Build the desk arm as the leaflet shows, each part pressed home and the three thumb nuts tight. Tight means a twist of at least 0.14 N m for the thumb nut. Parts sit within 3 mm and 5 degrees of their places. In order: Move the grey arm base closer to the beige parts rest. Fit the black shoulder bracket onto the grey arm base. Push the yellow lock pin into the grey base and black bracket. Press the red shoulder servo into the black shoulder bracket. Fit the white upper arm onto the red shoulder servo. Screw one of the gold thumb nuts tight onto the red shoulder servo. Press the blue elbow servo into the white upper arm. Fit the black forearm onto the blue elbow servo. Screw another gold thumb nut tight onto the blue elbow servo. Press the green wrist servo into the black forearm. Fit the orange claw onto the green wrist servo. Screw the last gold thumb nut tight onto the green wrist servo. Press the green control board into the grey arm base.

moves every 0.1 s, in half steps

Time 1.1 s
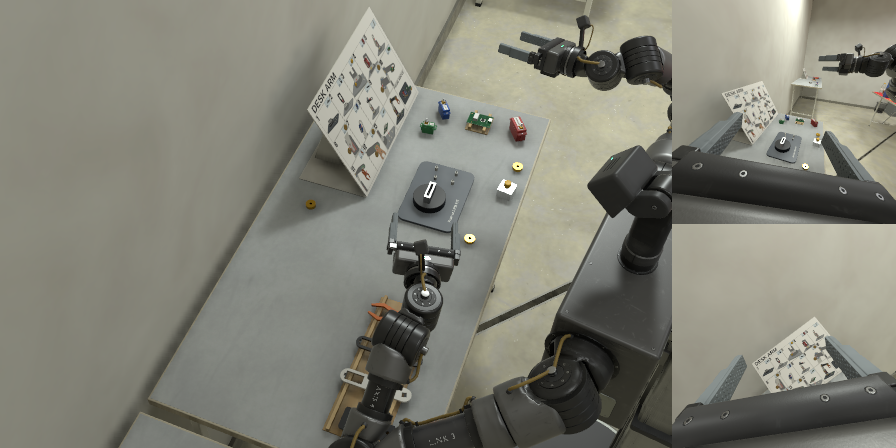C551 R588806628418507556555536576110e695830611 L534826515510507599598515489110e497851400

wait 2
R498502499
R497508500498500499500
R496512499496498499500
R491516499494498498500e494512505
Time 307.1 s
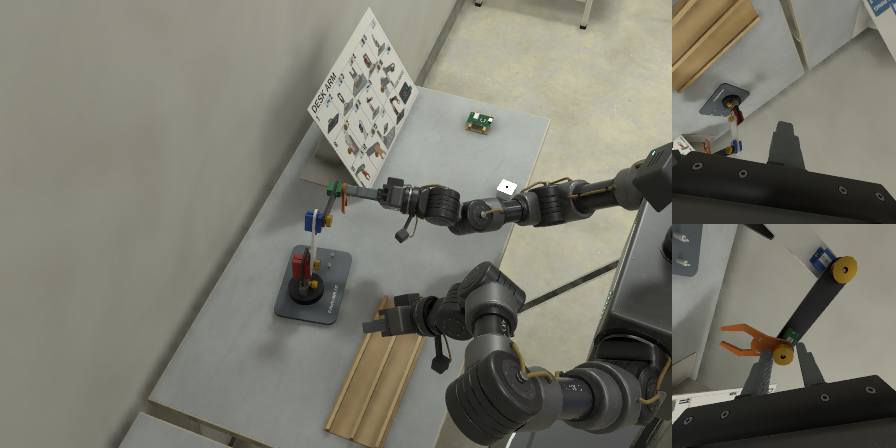C551 R494859565403497522490418443034e616887577 L503827454428564526432441457000e545756383

R500498500609504476500e488456551
R500500497608504475500
R500500500609502476500e487452545
R500500500607502476500
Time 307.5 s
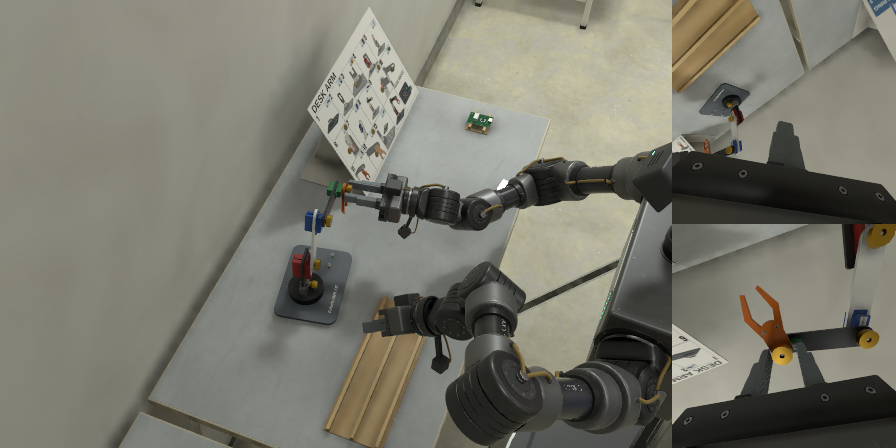C551 R494859565403497522478489403034e613877587 L503827454428564526432441457000e545756383

R500498500608504477500e483448537
R500500500609504476500
R500498500608504475500
R501500498607504476500e482448524
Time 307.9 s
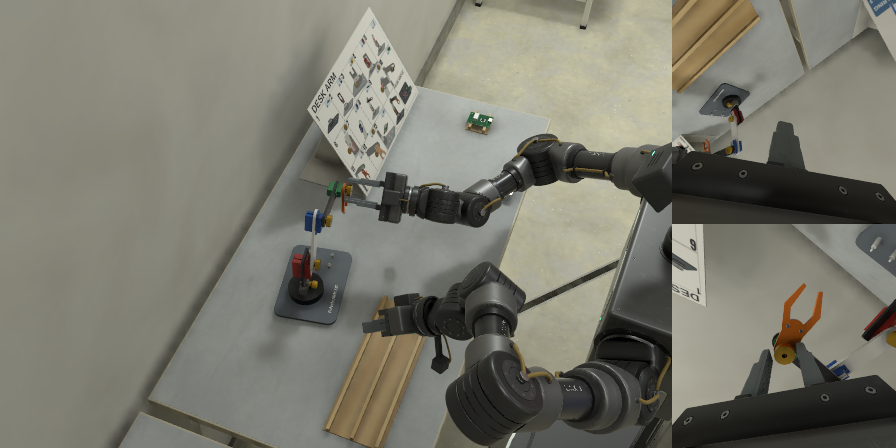C551 R494859565403497522483575436034e610866594 L503827454428564526432441457000e545756383

R500500497608502477500
R499500502607502476500
R499500502609504476500e479442515
R500500500609504476500
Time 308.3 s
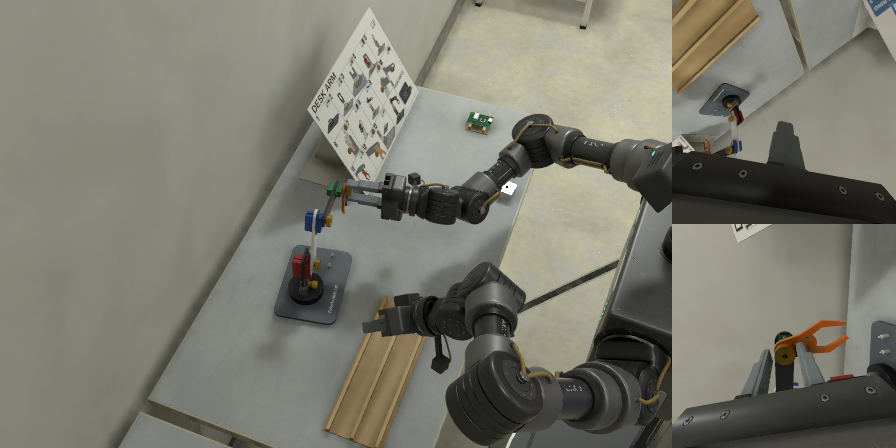C551 R494859565402497522500599512034e606854598 L503827454428564526432441457000e545756383

R501498498609504476500
R500500497607504476466e476444502
R498500499571502485500
R500498500526500494500
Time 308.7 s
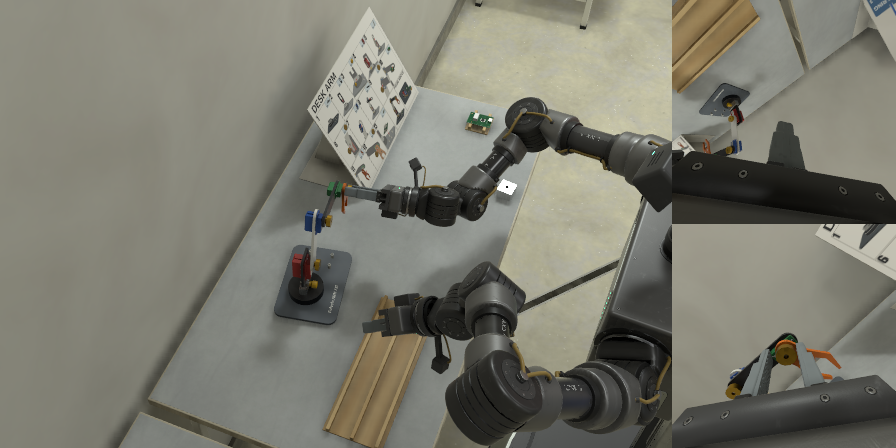C551 R494859565403497523515566574032e601844599 L503827454428564526432441457000e545756383

R502500501
hold
hold
R500498500496500499500
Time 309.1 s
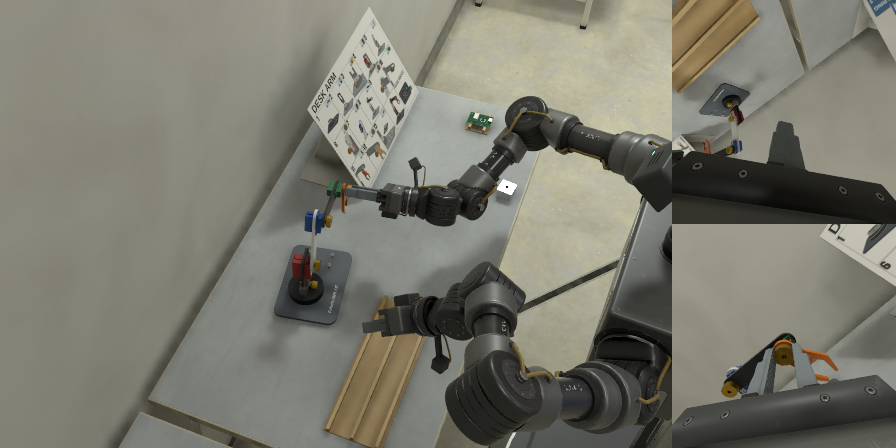C551 R494859565403497522515564575024e601843599 L503827454428564526432441457000e545756383

R500498500462500507500
R501500498423498518500e512538497
R502500501402498522500
R502500501396498523500
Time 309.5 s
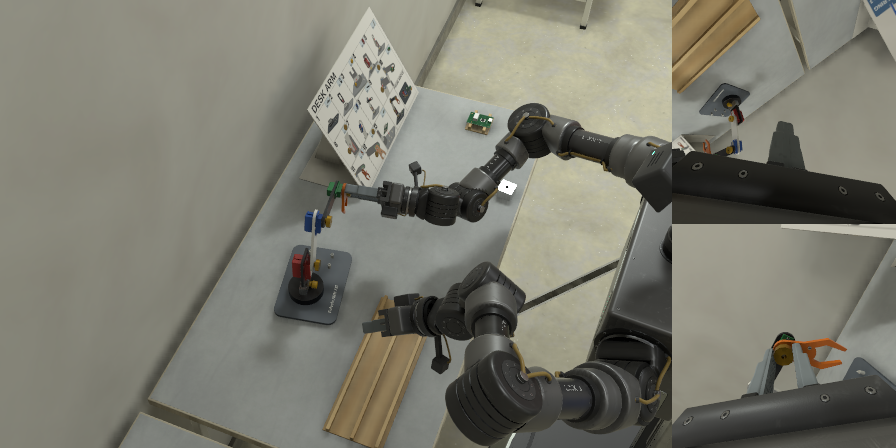C551 R494859565403498522506593536024e604850599 L503827454428564526432441457000e545756383

R500500500396496523500
R500498500395496522500e519550487
R500498500395498522500
R500500500395498522500e515550479
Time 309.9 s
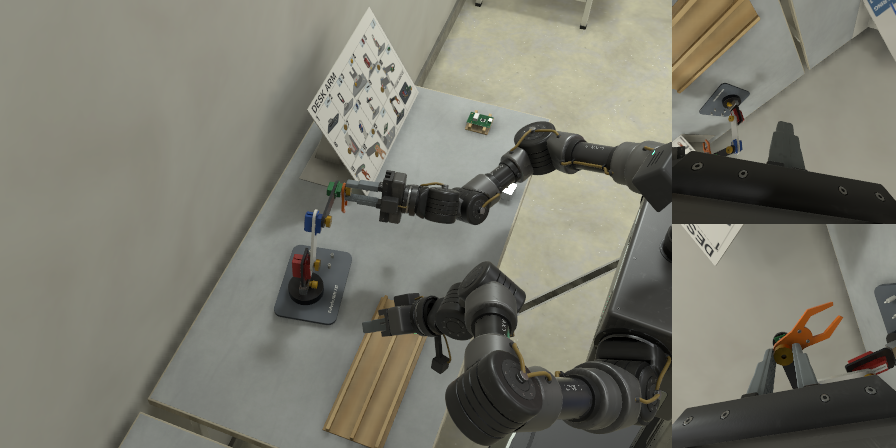C551 R493859565402498522489590458024e608862596 L503827454428564526432441457000e545756383

R502500501398498524500
R502500501396498523500e516548475
R502498501396498523500
R500498500396498523500
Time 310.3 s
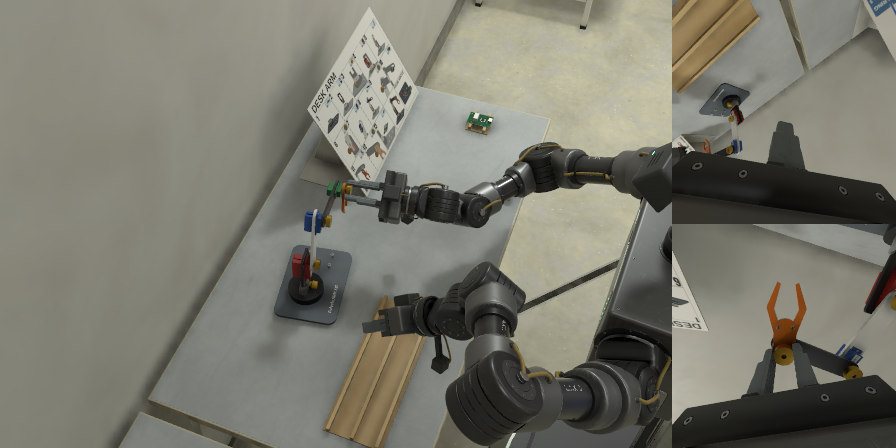C551 R494859565402497522479541411024e612873590 L503827454428564526432441457000e545756383

R500498500396498523500e513544465
R502500501396498523500
R502500501396498523500
R502500501396498523500e509540454
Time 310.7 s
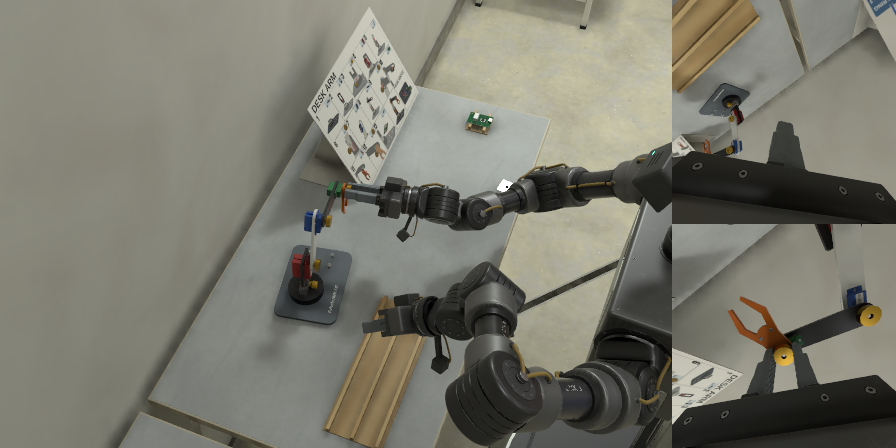C551 R493859565402497522482453414024e615883581 L503827454428564526432441457000e545756383

R502498501396498523500
R500498500393498524500
R502500501396498523500e505534442
R502500501399498523500
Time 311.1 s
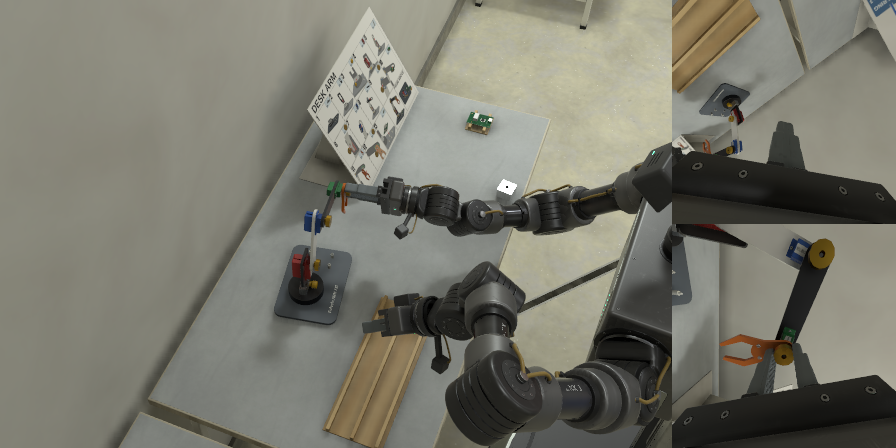C551 R493859565403497522495406465024e616891569 L503827454428564526432441457000e545756383

R502500501420498518500
R502500501447500511500
R502498501461500509500e498508479
R502498501464500508500
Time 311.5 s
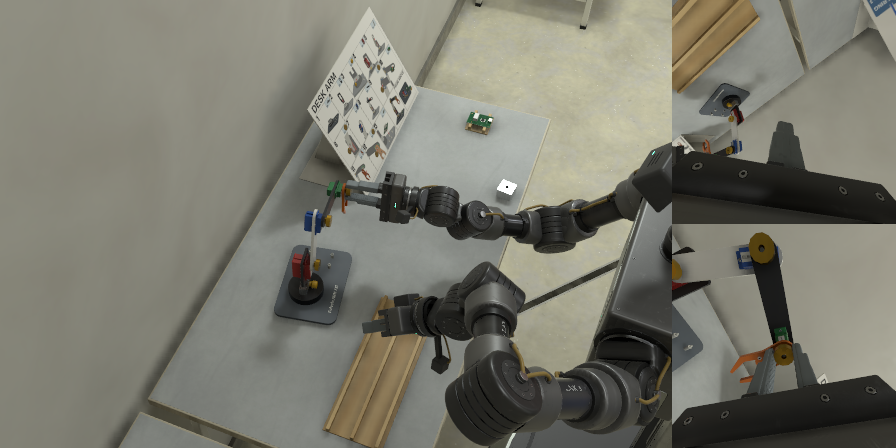C551 R493859565403497522507402517024e616895561 L503827454428564526432441457000e545756383

R500498500464500508500
R502498501464500508500
R502498501475500507500
R502498501490500503500
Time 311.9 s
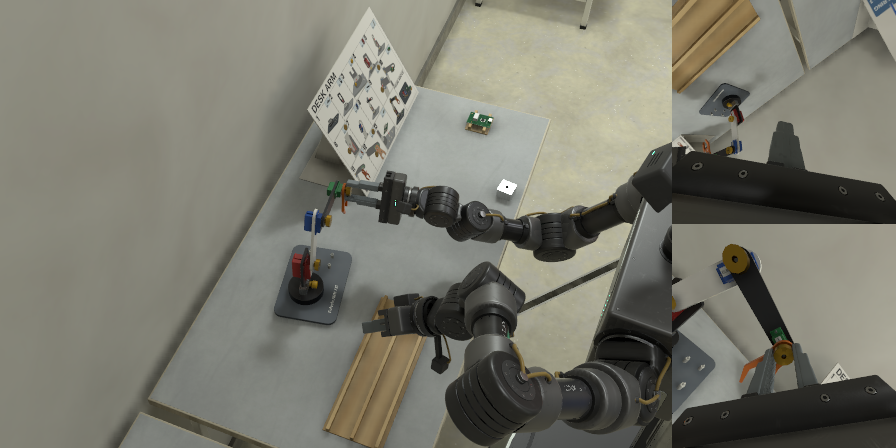C551 R493859565403497523512410541024e616896557 L503827454428564526432441457000e545756383

hold
hold
R503498500496500502513
hold
hold
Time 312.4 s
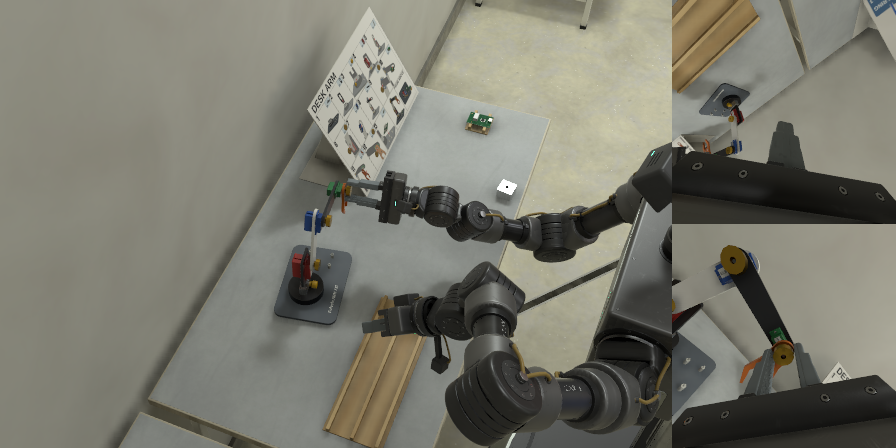C551 R493859566403497523513410543028e616896556 L503827454428564526432441457000e545756383

hold
hold
R504500498
R512500497
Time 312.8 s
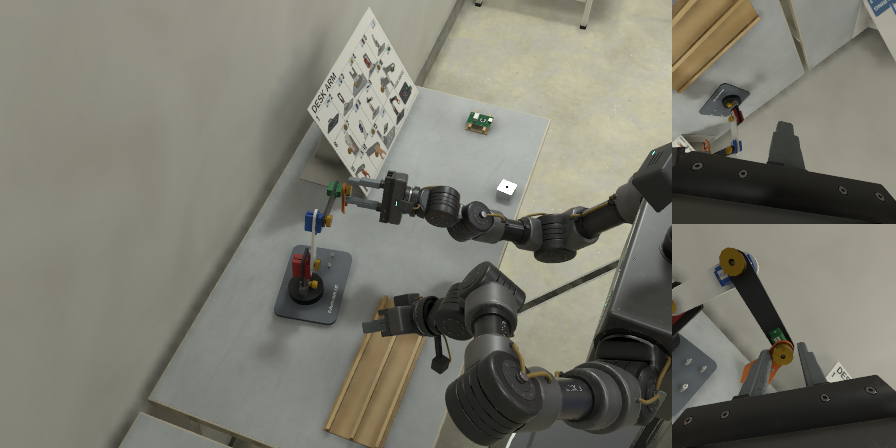C551 R494859565403497523513411544037e616897556 L503827454428564526432441457000e545756383

R524500495
R529500494503500500500
R525500493520498497500e520506520
R516500492541496495503e518498540
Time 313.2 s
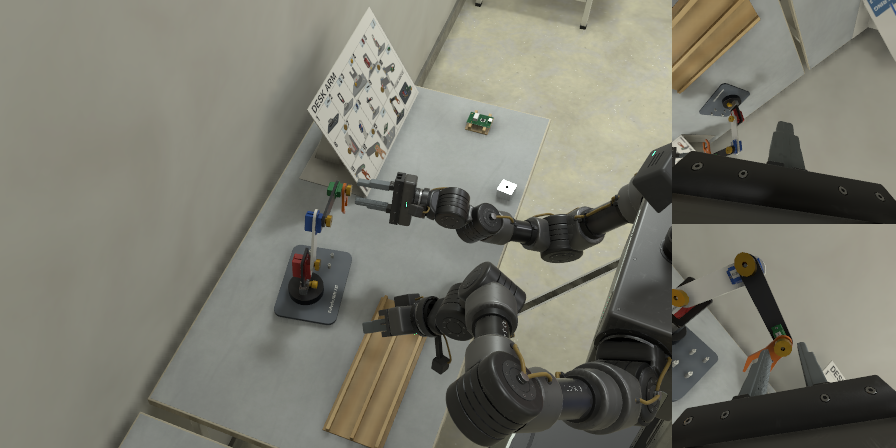C551 R500859564402496521511407534037e620899558 L503827454428564526432441457000e545756383

R515500493562494493500e520492557
R520502497580492489500e527486572
R526504502589492490500e533480581
R530508507589492490500
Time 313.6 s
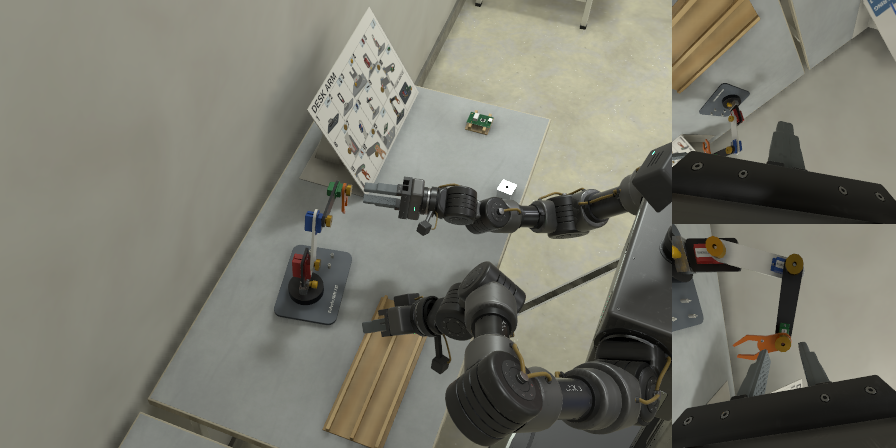C551 R504860563401493514504401484040e626896572 L503827454428564526432441457000e545756383

R533510516591492490500
R534512525590494492500
R538514533590494492500
R542518541589494490500e552450588
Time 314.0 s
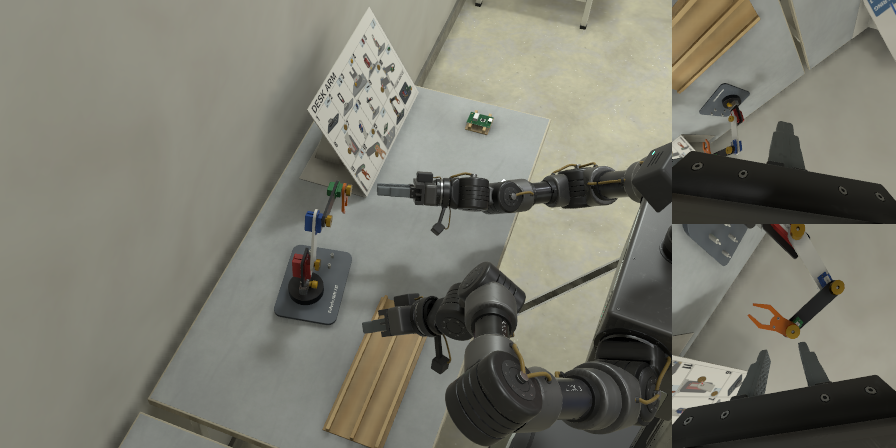C551 R513863569400495504499442419040e636889589 L503827454428564526432441457000e545756383

R545520547590492492500
R544522555589492493500
R548524563589494493500
R550524567589494493500
